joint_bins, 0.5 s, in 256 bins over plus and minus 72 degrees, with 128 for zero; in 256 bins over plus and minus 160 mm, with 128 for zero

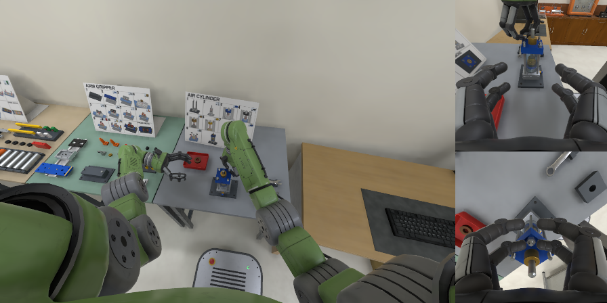R joints -30 5 53 48 129 135 -65, 495 45 149, 0 0 -100, -70 -71 1, 15, tips 19 -16 130, 18 15 130, -18 16 131, -18 -16 131. L joints 39 16 45 8 135 -165 42, 461 259 160, 0 -97 -26, -100 0 0, 72, tips 18 44 147, 18 -44 147, -18 -43 147, -18 44 146. Torso joints 811. Base. Camera 106 13 828, 58 8 -81, 14 -99 0

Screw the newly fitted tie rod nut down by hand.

127 129 132 121 132 123 87 30 128 128 128 128 128 128 128 128 128 128 128 128 128 128 128 128 128 128 128 145 128 128 128 128 128 128 128 128 128 128 128 128 128 128 128 128
